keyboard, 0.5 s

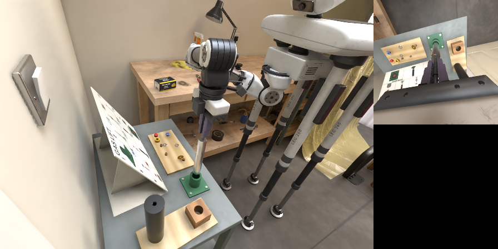R 82 324 416, 0 100 0, 45 0 -89, 11. Camera 593, 5 59 81, 100 -9 0

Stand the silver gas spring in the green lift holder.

> a1 f20 s2 x10
